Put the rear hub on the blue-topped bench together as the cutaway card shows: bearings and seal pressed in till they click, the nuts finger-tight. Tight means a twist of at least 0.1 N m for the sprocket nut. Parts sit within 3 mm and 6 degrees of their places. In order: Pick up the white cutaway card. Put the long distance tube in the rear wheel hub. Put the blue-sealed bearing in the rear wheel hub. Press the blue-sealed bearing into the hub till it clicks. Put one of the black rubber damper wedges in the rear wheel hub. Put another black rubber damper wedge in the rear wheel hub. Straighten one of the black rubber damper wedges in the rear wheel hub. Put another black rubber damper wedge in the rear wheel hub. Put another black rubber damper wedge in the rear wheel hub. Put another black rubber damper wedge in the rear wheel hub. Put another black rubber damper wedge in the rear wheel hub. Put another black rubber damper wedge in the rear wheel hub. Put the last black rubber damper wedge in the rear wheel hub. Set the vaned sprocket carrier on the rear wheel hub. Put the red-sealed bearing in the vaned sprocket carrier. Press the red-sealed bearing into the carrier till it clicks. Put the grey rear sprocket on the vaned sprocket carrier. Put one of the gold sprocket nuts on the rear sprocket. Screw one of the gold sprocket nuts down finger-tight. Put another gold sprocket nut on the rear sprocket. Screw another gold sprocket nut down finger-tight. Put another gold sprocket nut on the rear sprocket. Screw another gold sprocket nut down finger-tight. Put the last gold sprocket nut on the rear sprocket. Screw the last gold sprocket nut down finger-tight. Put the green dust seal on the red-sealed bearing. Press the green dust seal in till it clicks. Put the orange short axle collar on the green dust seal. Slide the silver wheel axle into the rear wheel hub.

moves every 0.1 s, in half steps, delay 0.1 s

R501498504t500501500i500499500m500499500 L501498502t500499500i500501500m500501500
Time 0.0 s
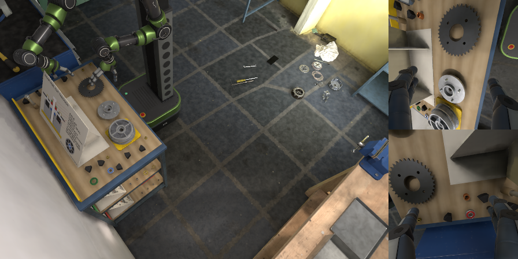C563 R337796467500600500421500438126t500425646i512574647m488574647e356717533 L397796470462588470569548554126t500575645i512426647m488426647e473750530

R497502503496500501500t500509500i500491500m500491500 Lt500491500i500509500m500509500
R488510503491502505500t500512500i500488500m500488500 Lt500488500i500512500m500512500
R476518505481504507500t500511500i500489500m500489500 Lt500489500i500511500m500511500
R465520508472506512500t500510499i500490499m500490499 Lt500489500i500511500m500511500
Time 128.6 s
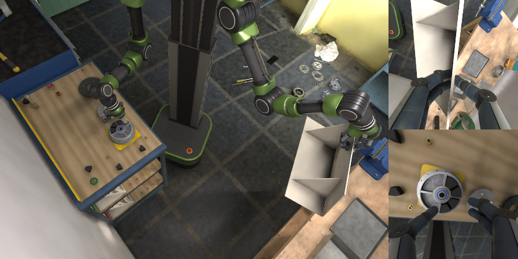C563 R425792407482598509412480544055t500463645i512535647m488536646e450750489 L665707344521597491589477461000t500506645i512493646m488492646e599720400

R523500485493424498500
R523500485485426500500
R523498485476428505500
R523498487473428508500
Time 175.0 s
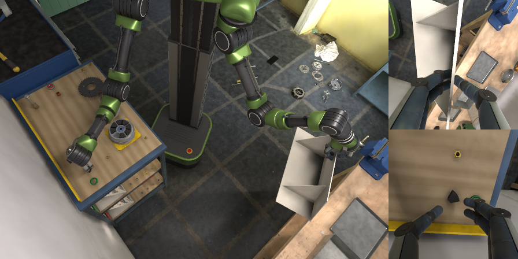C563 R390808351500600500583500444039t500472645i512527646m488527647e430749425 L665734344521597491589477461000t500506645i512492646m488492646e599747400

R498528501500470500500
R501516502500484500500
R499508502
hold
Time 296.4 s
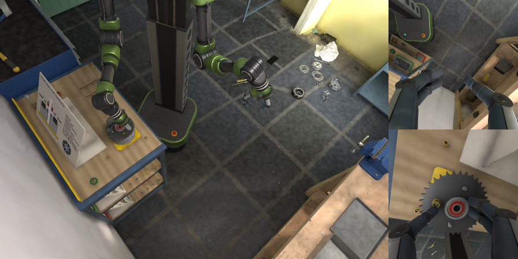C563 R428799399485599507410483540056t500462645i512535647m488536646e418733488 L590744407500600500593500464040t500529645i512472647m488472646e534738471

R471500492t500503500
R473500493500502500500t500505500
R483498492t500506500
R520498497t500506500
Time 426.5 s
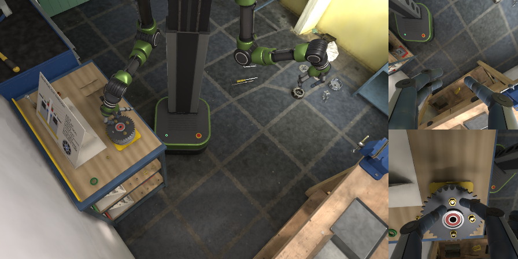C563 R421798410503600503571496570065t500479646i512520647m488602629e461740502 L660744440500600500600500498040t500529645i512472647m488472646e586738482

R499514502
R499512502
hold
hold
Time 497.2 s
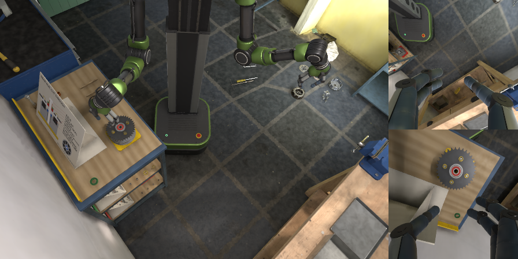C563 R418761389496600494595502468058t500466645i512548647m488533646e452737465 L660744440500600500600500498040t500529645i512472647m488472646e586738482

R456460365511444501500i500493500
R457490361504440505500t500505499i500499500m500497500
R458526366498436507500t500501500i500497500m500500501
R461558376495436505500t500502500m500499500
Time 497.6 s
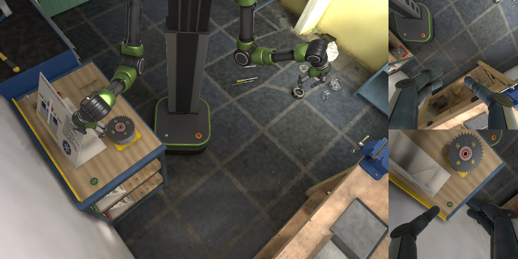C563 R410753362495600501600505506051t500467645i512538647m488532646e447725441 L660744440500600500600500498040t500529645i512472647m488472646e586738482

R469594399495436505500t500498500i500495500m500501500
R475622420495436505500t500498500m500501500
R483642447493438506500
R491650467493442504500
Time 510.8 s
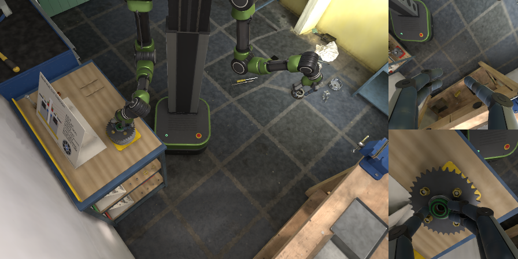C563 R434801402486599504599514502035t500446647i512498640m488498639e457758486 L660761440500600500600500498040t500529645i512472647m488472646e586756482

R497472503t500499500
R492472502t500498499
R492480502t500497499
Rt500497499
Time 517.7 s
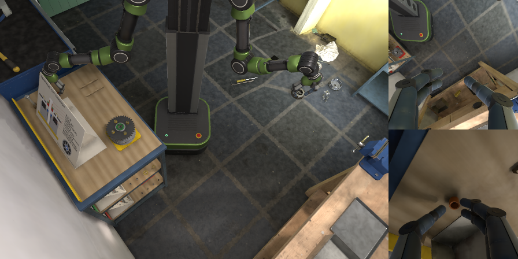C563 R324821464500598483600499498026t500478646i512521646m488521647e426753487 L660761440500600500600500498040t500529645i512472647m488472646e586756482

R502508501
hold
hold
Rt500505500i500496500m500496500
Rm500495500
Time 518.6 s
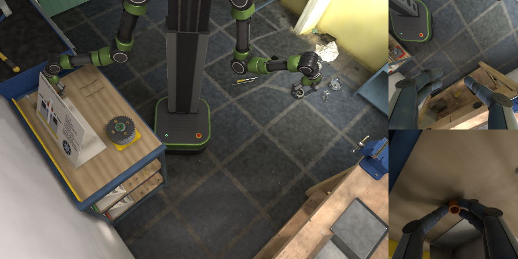C563 R324823464500598483600499498016t500483646i512516647m488516647e425753487 L660761440500600500600500498040t500529645i512472647m488472646e586756482

Rt500504498i500497499m500497499
Rt500508496i500494497m500495497
Rt500509496
Rt500507497i500494498
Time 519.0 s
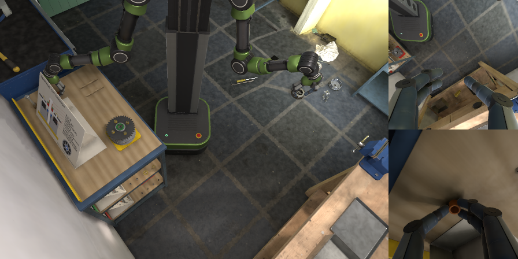C563 R324823464500598483600499498013t500485645i512516646m488515647e425753487 L660761440500600500600500498040t500529645i512472647m488472646e586756482

Rm500494498
hold
hold
Rt500507498i500493498
hold
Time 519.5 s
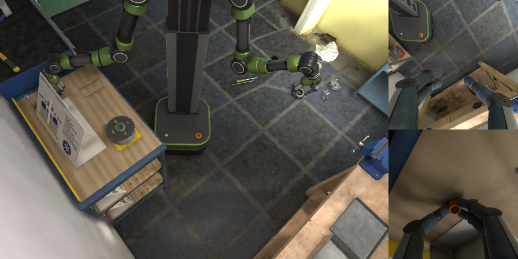C563 R324823464500598483600499498013t500485645i512516646m488515646e425753487 L660761440500600500600500498040t500529645i512472647m488472646e586756482

hold
R501480502t500508497
R501458502m500493498
R504426501500502500500
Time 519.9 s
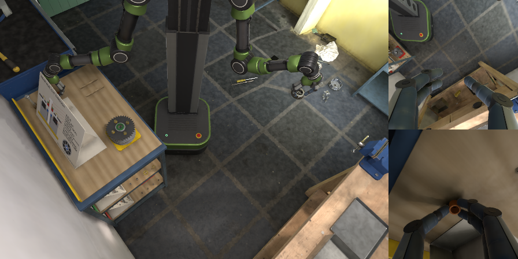C563 R324822464500598483600500498013t500485645i512515646m488515646e426753487 L660761440500600500600500498040t500529645i512472647m488472646e586756482

R513404501500504500500
R534388495500506500500i500492497
R561386487499508498500t500509496m500492497
R593404478499508498500
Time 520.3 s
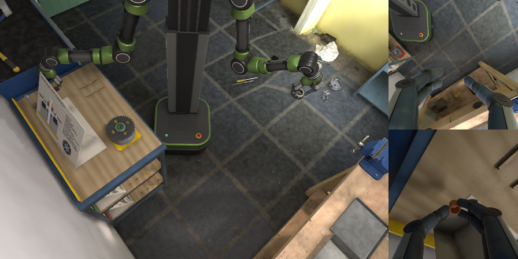C563 R326808464499598483600500496013t500485645i512515646m488515646e429754487 L660761440500600500600500498040t500529645i512472647m488472646e586756482

R617428471501508498500
R634458468501508496500t500509497
R640480467501510496500
R642494466499510496500
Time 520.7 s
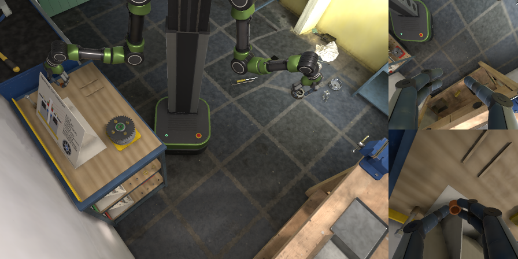C563 R348793458499599483599499490012t500486645i512515646m488514646e449758490 L660761440500600500600500498040t500529645i512472647m488472646e586756482

R642500464499510496500
R642500460499510496500
R638500453499510496500
R636500443499508496500
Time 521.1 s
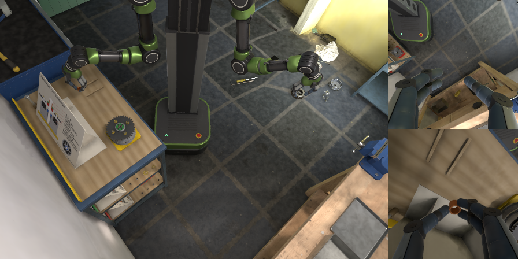C563 R373792451499599483599498483012t500485645i512515646m488514646e467758497 L660761440500600500600500498040t500529645i512472647m488472646e586756482

R629500435499508496500
R622500424499508496500
R615500416499510496500
R608500403501510498500
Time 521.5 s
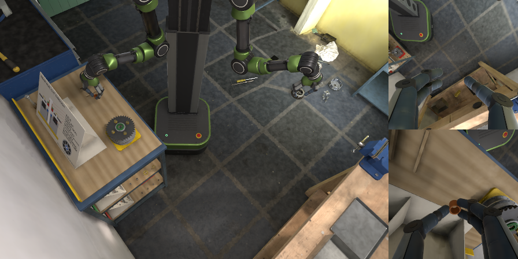C563 R396792439499599483597497478012t500485645i512515646m488514646e470756507 L660761440500600500600500498040t500529645i512472647m488472646e586756482

R601500395501510496500
R593498387499508496500
R588498386499508496500
R582498392499506496500
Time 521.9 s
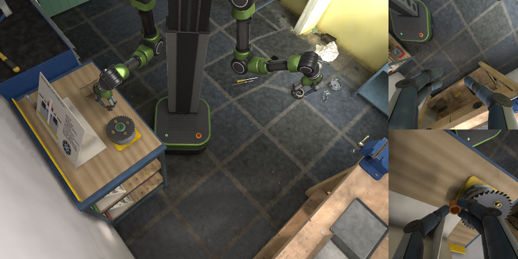C563 R413792421499599483596496472012t500486645i512515646m488514646e461758501 L660761440500600500600500498040t500529645i512472647m488472646e586756482

R573500405499506496500
R555504429
R537508454499502498500
R517508479
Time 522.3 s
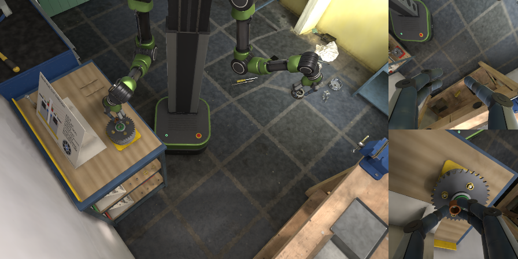C563 R425792406499599483595496469012t500486645i512515646m488514646e457758492 L660761440500600500600500498040t500529645i512472647m488472646e586756482

R506504492
hold
hold
hold
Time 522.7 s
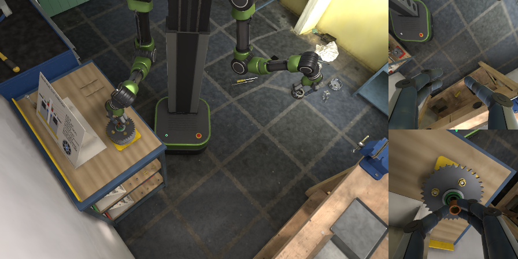C563 R427793403499599483595495468012t500486645i512515646m488514646e457758489 L660761440500600500600500498040t500529645i512472647m488472646e586756482

hold
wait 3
R497510505499500498500
R497518505499502496500
R497524505
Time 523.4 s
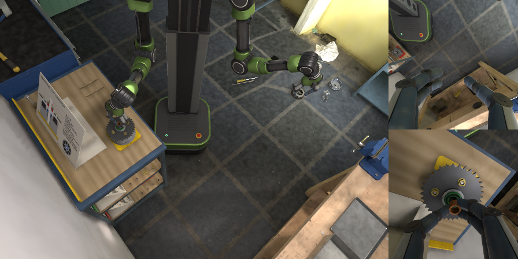C563 R427794403500599483595495469012t500486645i512515646m488514646e457758490 L660761440500600500600500498040t500529645i512472647m488472646e586756482

R497520503498500499500
R499514502
hold
R499504502
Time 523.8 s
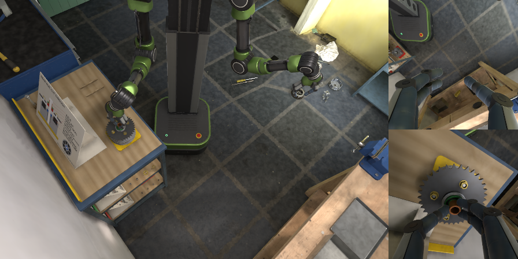C563 R427797403501598482595493468012t500486645i512515646m488515646e457758491 L660761440500600500600500498040t500529645i512472647m488472646e586756482

R499504502
hold
R499502502
R499494502
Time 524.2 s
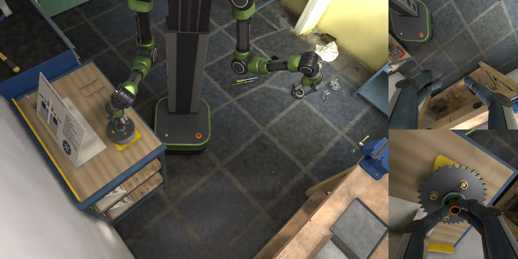C563 R427797403501598482595493468012t500486645i512515646m488515646e457758491 L660761440500600500600500498040t500529645i512472647m488472646e586756482

R499484502
R499484502
hold
hold
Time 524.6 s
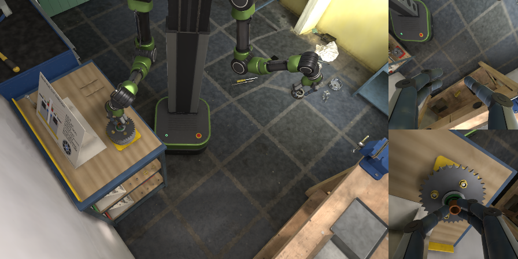C563 R427795403501598482595493468012t500486645i512515646m488514646e457758490 L660761440500600500600500498040t500529645i512472647m488472646e586756482

hold
R499504502
R498508501498500499500
R498510501
R498510501
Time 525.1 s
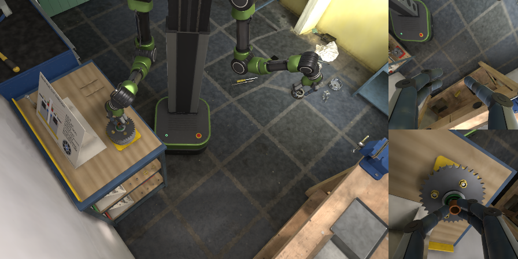C563 R427796403501598482595493468012t500486645i512515646m488514646e457758491 L660761440500600500600500498040t500529645i512472647m488472646e586756482

Rt500508498i500491497
hold
hold
hold
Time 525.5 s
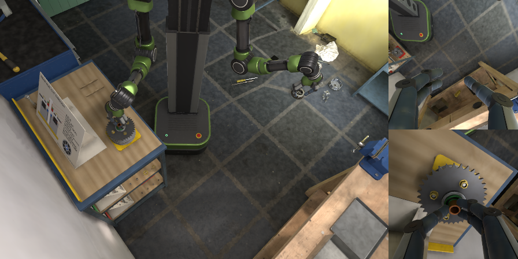C563 R427797403501598481595493468012t500485646i512515646m488514646e457758491 L660761440500600500600500498040t500529645i512472647m488472646e586756482

R499500502
R499502502
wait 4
R501502502
hold
hold
Rt500507497i500495498m500494498
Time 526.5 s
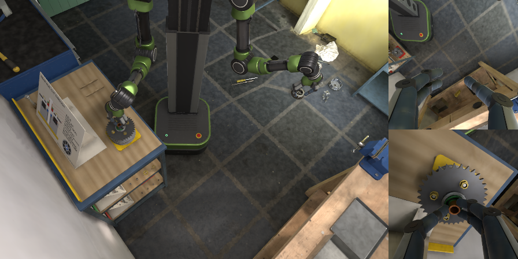C563 R427797403501598481595493468012t500485646i512514646m488514646e457758491 L660761440500600500600500498040t500529645i512472647m488472646e586756482

Rt500502499i500498499m500498499
Rt500499500i500501500m500501500
Rt500498500i500502500m500502500
Rt500497500i500503500m500503500
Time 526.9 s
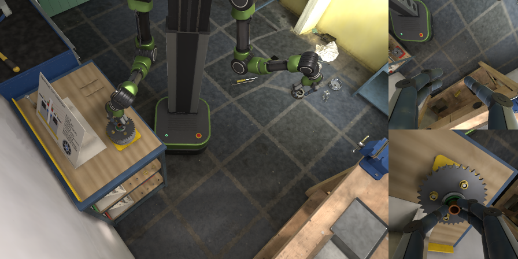C563 R427798403501598481595493469015t500483646i512516646m488515646e457758491 L660761440500600500600500498040t500529645i512472647m488472646e586756482

Rt500497500i500503500m500503500
Ri500503500
Ri500501500
Rt500499500
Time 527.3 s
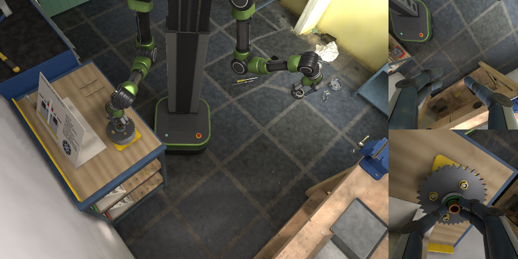C563 R427798403502598481595493469021t500480646i512519646m488518646e457758491 L660761440500600500600500498040t500529645i512472647m488472646e586756482

hold
Rm500501500
Ri500500501
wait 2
R498480501t500499500i500501500m500501500
R498458501
R496424501502500499500
R493398504
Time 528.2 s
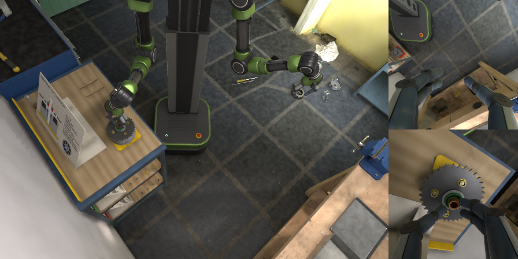C563 R427791403502598482595493468024t500479646i512520647m488520647e457758489 L660761440500600500600500498040t500529645i512472647m488472646e586756482

R483376507497496505500
R468366513493492510500
R447368519492490515500
R424380526496492516500
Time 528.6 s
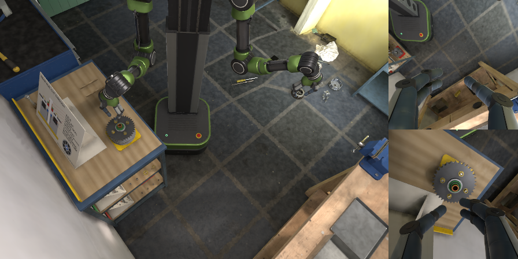C563 R422769404498598478596496472024t500479646i512520647m488520647e456758484 L660761440500600500600500498040t500529645i512472647m488472646e586756482

R399400533501496512500
R381422536506500507500
R366446540509504502500
R358464542512508497500
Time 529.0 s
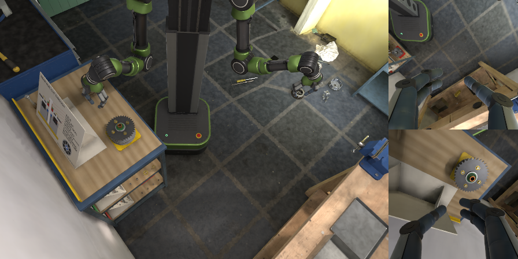C563 R402753410493598480596501474024t500479646i512520647m488520647e449756475 L660761440500600500600500498040t500529645i512472647m488472646e586756482

R354480543514510490500
R352490544513510488500
R353498546511508489500
R355500545509504493500
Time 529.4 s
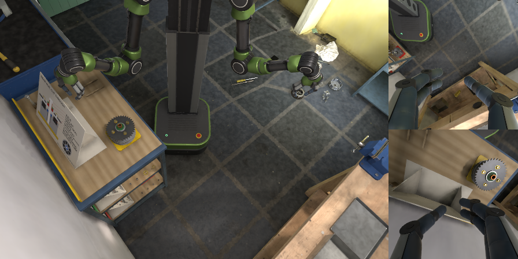C563 R380751417498599487595497469024t500479646i512520647m488520647e439754468 L660761440500600500600500498040t500529645i512472647m488472646e586756482

R355500545507502496500
R355500545506502500500
R355500545
R357502544505500503500
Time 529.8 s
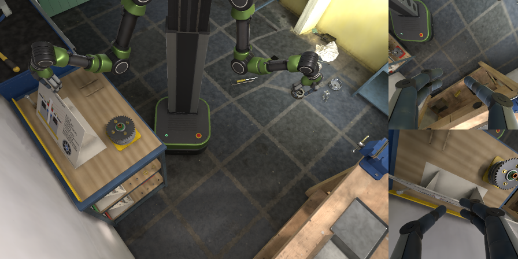C563 R351751425501600492594496467024t500479646i512520647m488520647e421747465 L660761440500600500600500498040t500529645i512472647m488472646e586756482

R356502543
R356506543505500503500
R357516544
R361530543505502503500
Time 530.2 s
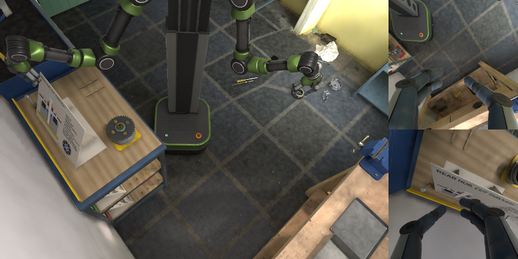C563 R325752433501600495594497467024t500479646i512520647m488520647e407739465 L660761440500600500600500498040t500529645i512472647m488472646e586756482

R370554539
R383576535503500503500
R408604528503500503500
R433624521503500503500
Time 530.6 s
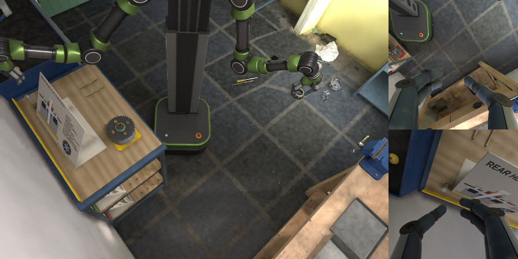C563 R305761439501600498594498467024t500479646i512520647m488520647e398733466 L659761440500600500600500498040t500529645i512472647m488472646e586756482

R461630511
R483622505502500501500
R498598501
R504570499
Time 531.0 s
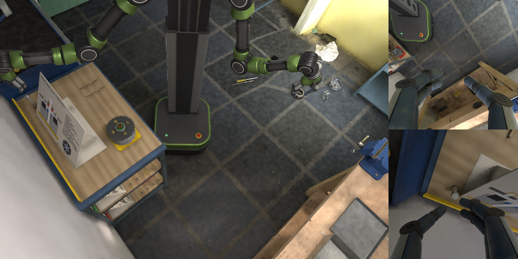C563 R298783442501600500594499466024t500479646i512520647m488520647e394730468 L659761440500600500600500498040t500529645i512472647m488472646e586756482

R504540499
hold
hold
hold
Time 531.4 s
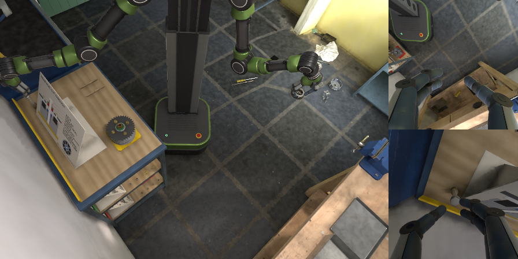C563 R298790441501600500594499467024t500479646i512520647m488520647e394730467 L659761440500600500600500498040t500529645i512472647m488472646e586756482

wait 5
R505496503
hold
hold
R502496501
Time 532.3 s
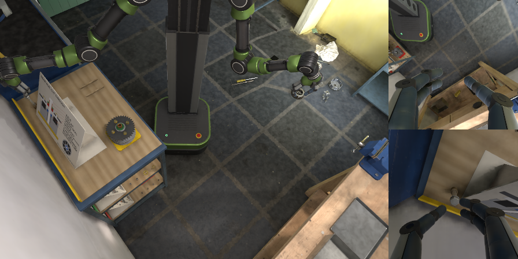C563 R298790441501600500594499467024t500479646i512520647m488520647e395730467 L659761440500600500600500498040t500529645i512472647m488472646e586756482

hold
hold
R501510502
R502520501501498502500
R502530501
